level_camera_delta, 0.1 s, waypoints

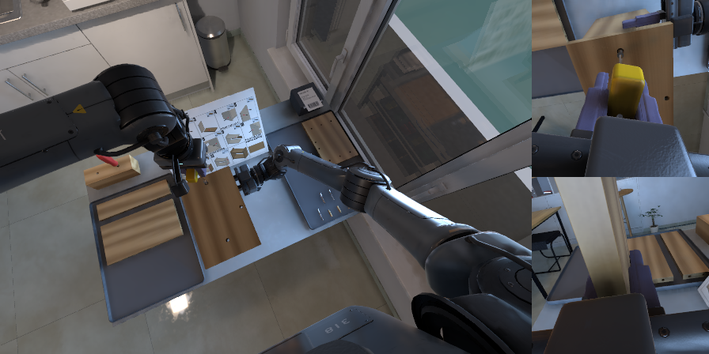R -159 751 212, -92 -2 -40, -40 0 92, 20. L -175 533 202, 0 100 0, 100 0 4, 26. Base. Camera 958, 0 94 33, 100 0 0

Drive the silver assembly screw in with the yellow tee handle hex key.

R499500501500500499480 L500503500500500500475 B500500500
